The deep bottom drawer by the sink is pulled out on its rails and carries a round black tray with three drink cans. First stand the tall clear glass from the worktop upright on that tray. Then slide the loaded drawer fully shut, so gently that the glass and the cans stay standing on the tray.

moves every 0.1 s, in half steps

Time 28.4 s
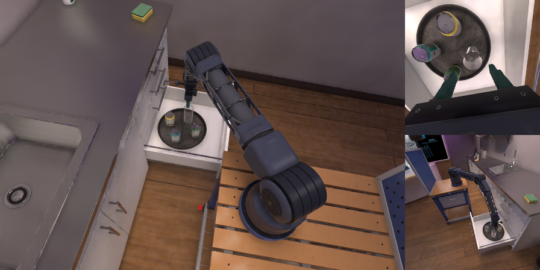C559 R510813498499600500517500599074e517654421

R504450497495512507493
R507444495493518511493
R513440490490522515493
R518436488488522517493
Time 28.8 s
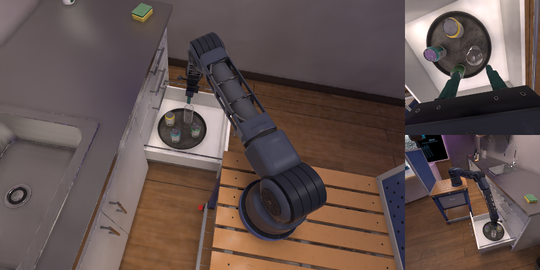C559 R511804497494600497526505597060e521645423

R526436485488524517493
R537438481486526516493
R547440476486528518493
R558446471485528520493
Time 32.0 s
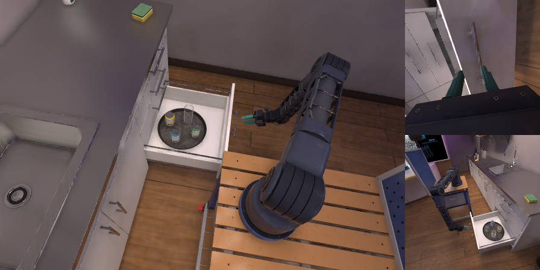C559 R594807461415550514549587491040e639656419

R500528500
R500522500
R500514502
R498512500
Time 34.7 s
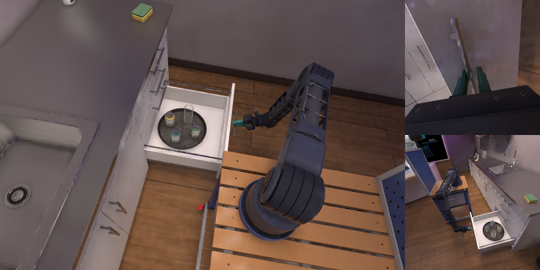C559 R581821463414550514549587491013e633670421

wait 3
R504504501
R504502499
R504500499
R502500498
R500498500
R498496500
R494496501
R488496500
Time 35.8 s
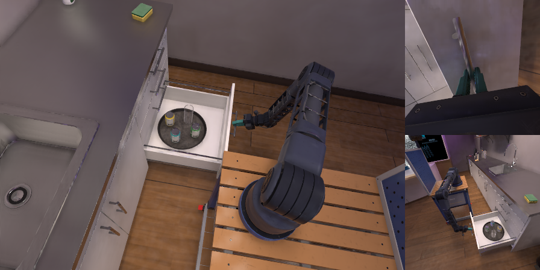C559 R581820463415550514550586491012e633669421

R484496502
R477496503
R473496503
R471498504
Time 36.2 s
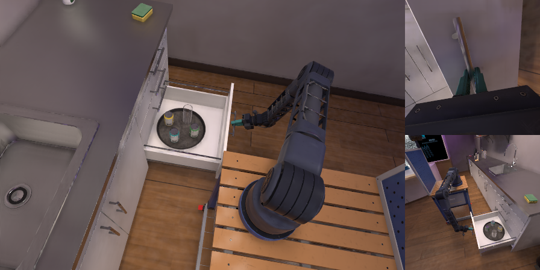C559 R579820463415551514550586491012e632669421

R467496506
R465496506
R463496505
R461496505e479500509
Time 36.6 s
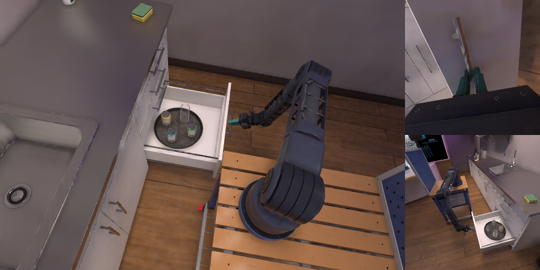C559 R574820464415551514550586491012e630669422

R459496505e477500509
R457496507
R455496506
R455496506
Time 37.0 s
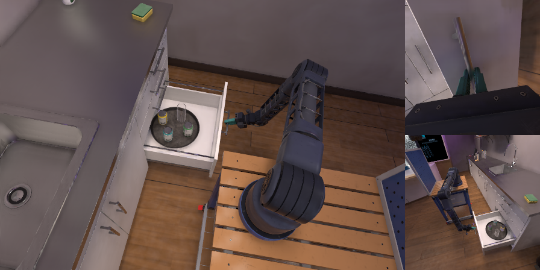C559 R568820465415551514550586491012e626669424

R455496506
R453496506
R453496508
R451496508
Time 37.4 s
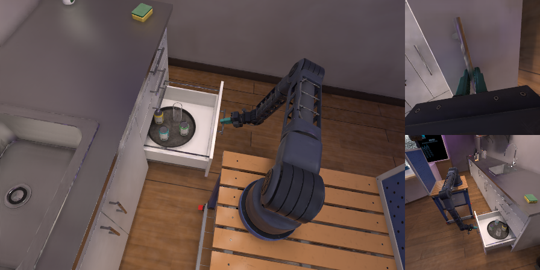C559 R561820466415551515550586491012e623669425

R453496508
R453496506
R453498508
R453498508
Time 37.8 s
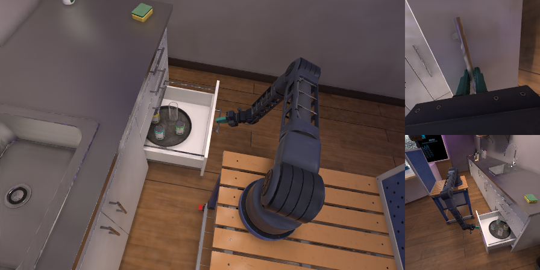C559 R554820467415551514550586491012e619670426

R453498508
R453498508
R453498508
R451498508
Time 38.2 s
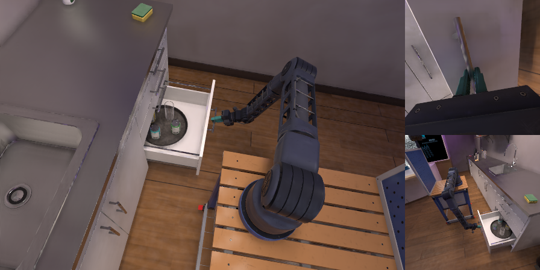C559 R546820468415551514550586491012e616670427

R451498508
R450498510
R451498508
R453498508
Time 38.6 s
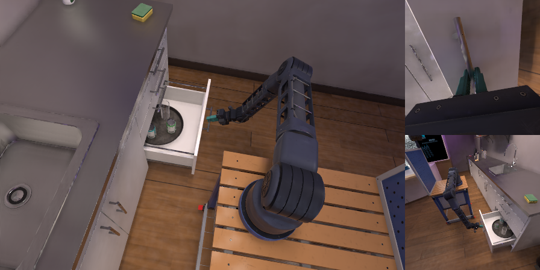C559 R539820470415551514550586491012e612671428

R455498508
R455498508
R453496508
R453496508
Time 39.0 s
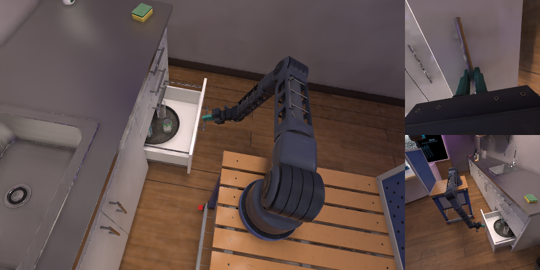C559 R532820471415551514550586491012e608672429

R453496508
R453498508
R453498508
R453498508
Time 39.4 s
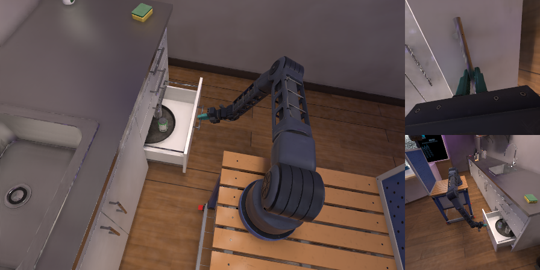C559 R524820472415551514550586491012e604673430

R453496508
R453496508
R451496508
R453496508
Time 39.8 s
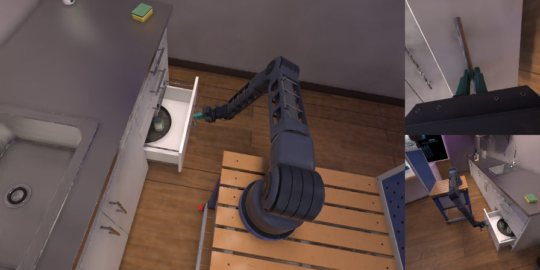C559 R517820473415551514550586491012e600674431

R453496506
R455496506
R453496506
R453496506
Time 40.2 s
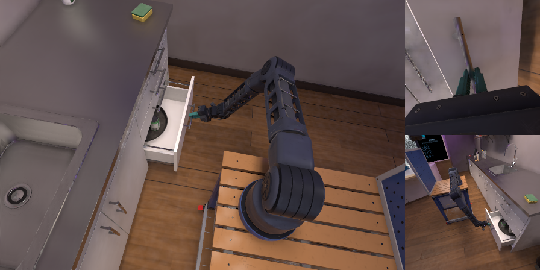C559 R510820474415551514550586491012e596675431

R453496506
R453496506
R451496506
R451496506
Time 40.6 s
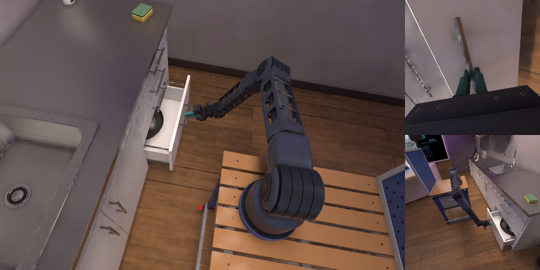C559 R503820476415551514550586491012e591676432

R453498506
R453498506
R453498506
R451498506
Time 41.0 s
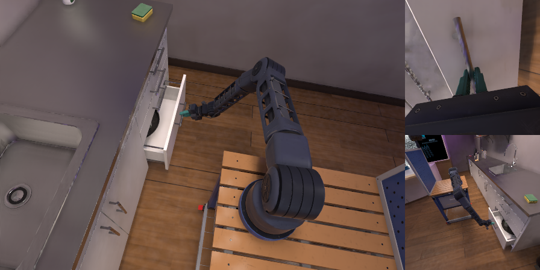C559 R495820477415551514550586491012e587677432

R453498506
R453500506
R455500506
R455500506
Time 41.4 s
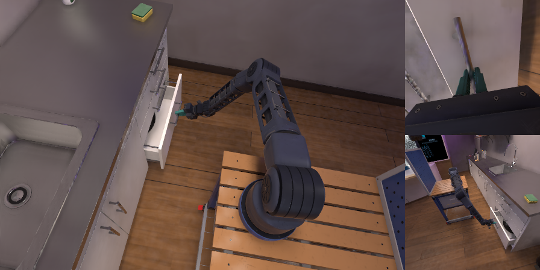C559 R488820478415551514550586491012e582679432

R457498507
R459498507
R461498507
R465498508
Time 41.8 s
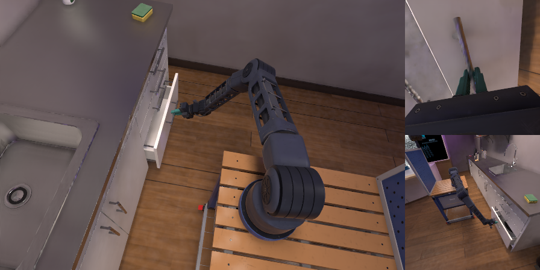C559 R482820479415551514550586491012e577680432

R469498506
R471498506
R473500505
R475500505
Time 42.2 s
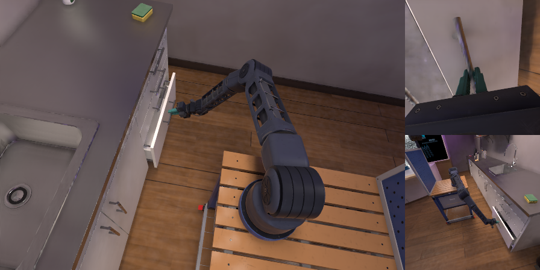C559 R477820480415551514550586491012e574681432

R477500503
R482498502
R484498502
R486498502
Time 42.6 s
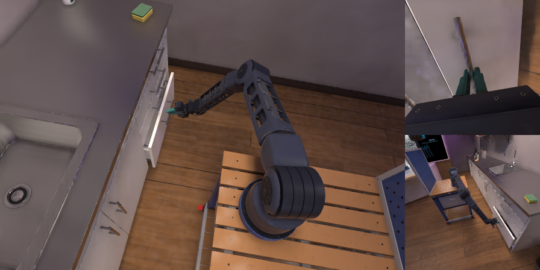C559 R475820480415551514550586491012e572681431

R488498502
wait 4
R494496501
hold
R490496501
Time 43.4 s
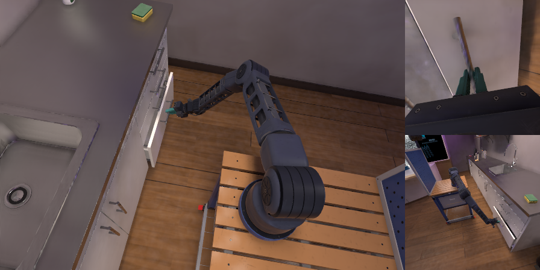C559 R474820480415551514550586491012e572681431

R488496502
R486496502
R484496502e484500500
R486496502
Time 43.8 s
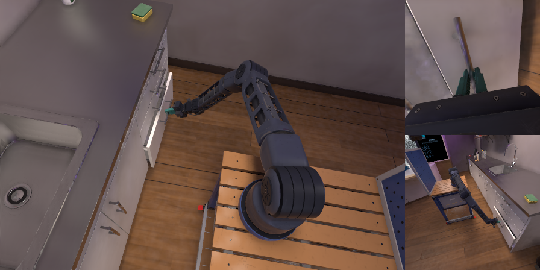C559 R472820480415551514550586491012e570681431

R484496502
R486496502
R484496502
R484496502
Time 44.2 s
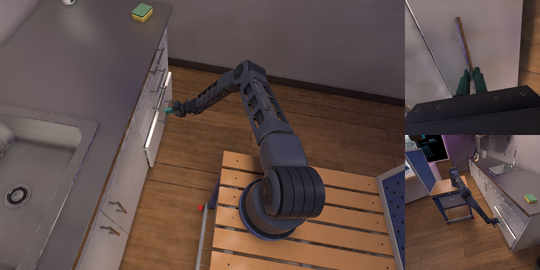C559 R470820481415551514550586491012e568681431

R484496502
R484496502
R484496502
R484496502
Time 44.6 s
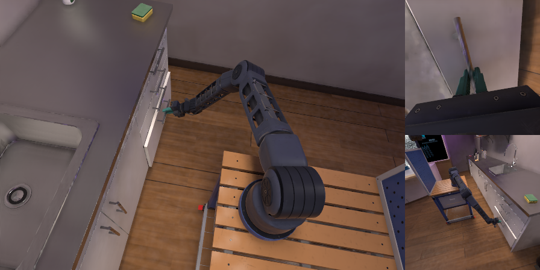C559 R468820481415551514550586491012e567682431

R486496502
R486496502
hold
R490496501
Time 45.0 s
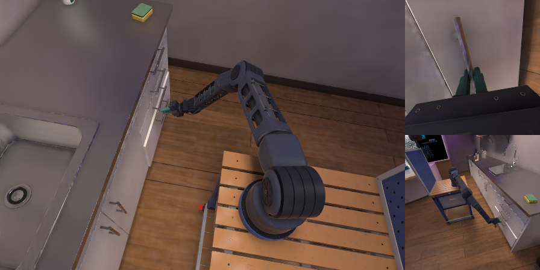C559 R467820481415551514550586491012e566682431

R492496501
R492496501
R492496501
R492496501
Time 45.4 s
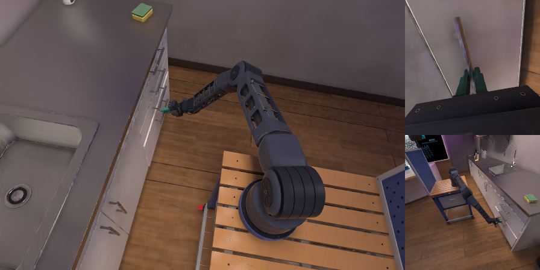C559 R465820482415551514550586491012e565683431

R492496501
R492498501
R492498501
R494498501
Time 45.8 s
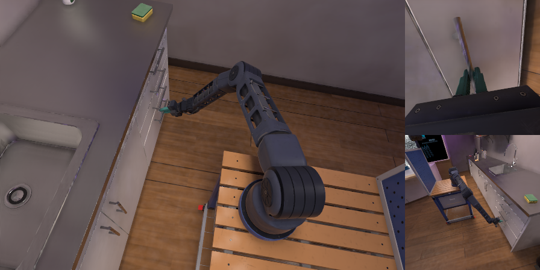C559 R464820482415550514550586491012e564683431

R494498501
R492498501
R490498501
R490498503
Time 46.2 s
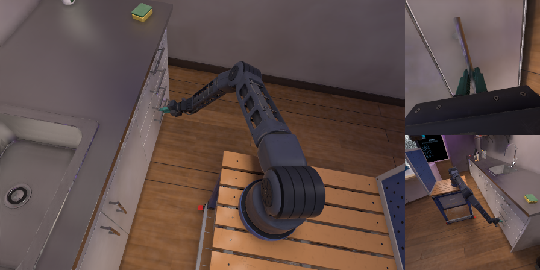C559 R464820482415550514550586491012e564683431

R488498502
R500498500
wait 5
R500498500500500500524
hold
hold
hold
hold
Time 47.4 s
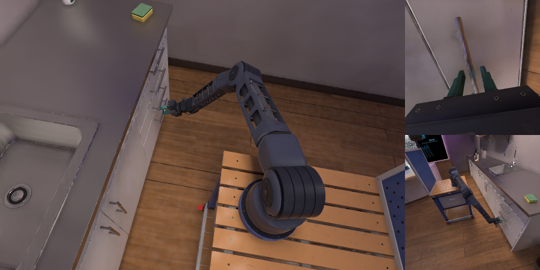C559 R464820482415550514550586491036e564683431

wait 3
R506496499
R514492498
R527484497
R537476495
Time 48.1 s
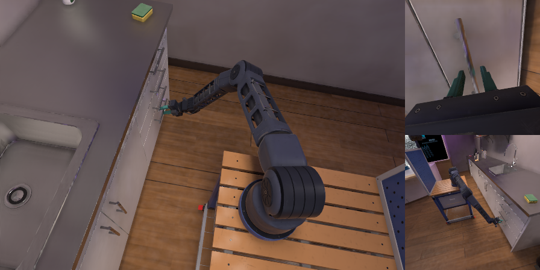C559 R466819482415550514550586491036e566681431

R545472492
R547472492
R539476493
R529482494
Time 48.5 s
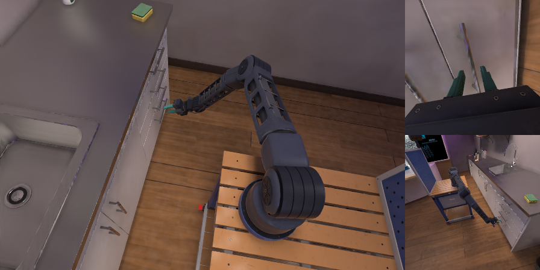C559 R474814480415550514550586491036e573675433

R515490496
hold
R502498500
hold
hold
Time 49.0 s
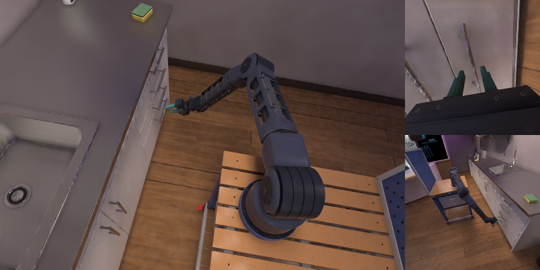C559 R476813480415550514550586491036e575674433

R510494499500500500540
R521488497500500500540
R541476493500500500540
R556468489500500500540
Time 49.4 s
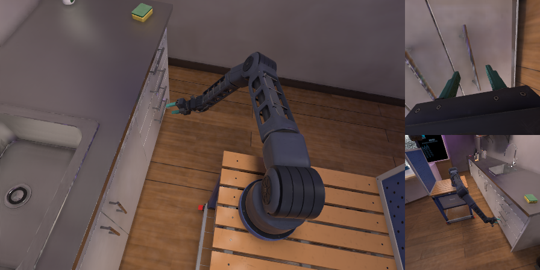C559 R479811479415550514550586491070e577672433

R574458487500500500540
R582452486
R581452484
R572454487
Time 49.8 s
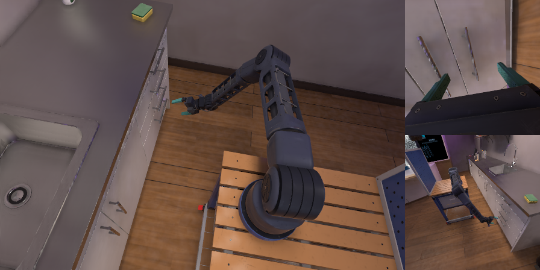C559 R492804477415550515550586491110e589662434

R556464489
R539474493
hold
hold
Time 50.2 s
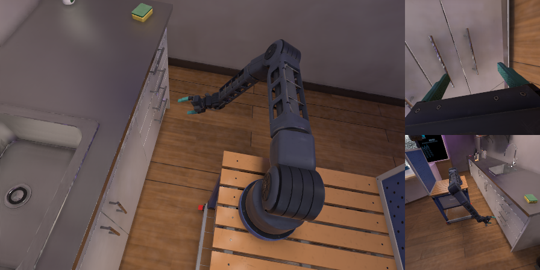C559 R500799476415550514550586491110e595656433

R502500500
hold
hold
hold
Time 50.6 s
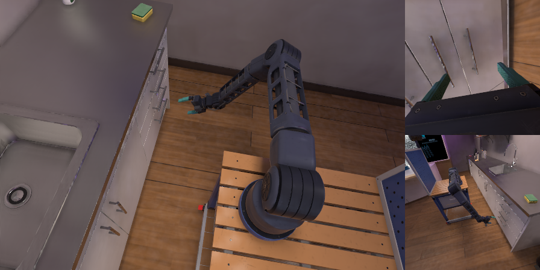C559 R500799476415550514550586491110e595656433

hold
hold
hold
hold
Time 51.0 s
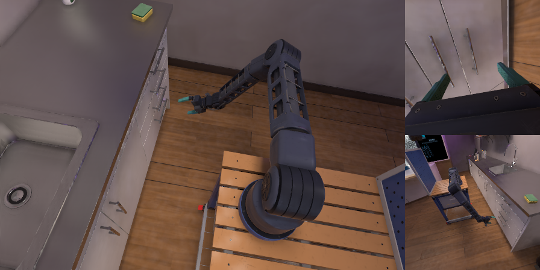C559 R500799476415550514550586491110e595656433

done
